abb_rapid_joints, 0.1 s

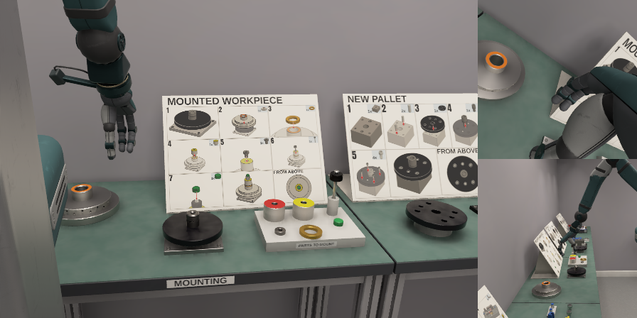R joints 21 32 122 -2 0, 512 -157 201, -15 6 -99, 92 -35 -16, 64, tips 15 8 124, 24 86 126, 6 86 125. Torso joints 827. Camera -328 -173 483, 90 -26 -35, -27 -96 3
MoveAbsJ [20.9,32.0,122.2,-1.9,0.0], vmax, fine, tool0;
g_MoveTo 63.8;
Set_thumb [15.2,7.6,124.5];
Set_index [23.6,86.5,125.6];
Set_middle [6.5,86.3,125.2];
Set_torso [826.5];

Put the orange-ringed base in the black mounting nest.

MoveAbsJ [16.9,36.7,123.0,-14.3,0.0], vmax, fine, tool0;
Set_thumb [15.3,7.3,124.5];
Set_index [23.5,86.6,125.6];
Set_middle [6.5,86.5,125.2];
